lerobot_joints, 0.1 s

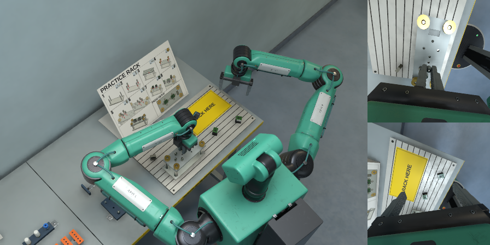R joints 117 61 -99 110 -73 99 -81, 513 -328 193, 0 1 -100, -76 -65 -1, 110. L joints 102 22 -87 118 -77 92 16, 426 13 122, -1 1 -100, -98 -17 1, 11. Torso joints 542. Base. Camera -268 593 1616, 44 -36 -82, -59 -81 4
{"right_j1.pos": 117.3, "right_j2.pos": 61.2, "right_j3.pos": -98.5, "right_j4.pos": 110.4, "right_j5.pos": -72.5, "right_j6.pos": 99.5, "right_j7.pos": -80.6, "right_grip.pos": 100, "left_j1.pos": 101.5, "left_j2.pos": 22.5, "left_j3.pos": -86.9, "left_j4.pos": 117.6, "left_j5.pos": -76.9, "left_j6.pos": 91.9, "left_j7.pos": 15.6, "left_grip.pos": 10, "t1.pos": 542.3, "forward.pos": 0.0, "left.pos": 0.0, "turn_left.pos": 0.0}

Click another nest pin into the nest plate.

{"right_j1.pos": 117.3, "right_j2.pos": 61.3, "right_j3.pos": -98.5, "right_j4.pos": 110.4, "right_j5.pos": -72.5, "right_j6.pos": 99.5, "right_j7.pos": -80.5, "right_grip.pos": 100, "left_j1.pos": 100.7, "left_j2.pos": 22.3, "left_j3.pos": -87.5, "left_j4.pos": 117.8, "left_j5.pos": -78.1, "left_j6.pos": 91.1, "left_j7.pos": 15.9, "left_grip.pos": 0, "t1.pos": 542.4, "forward.pos": -0.2, "left.pos": -0.2, "turn_left.pos": 0.0}
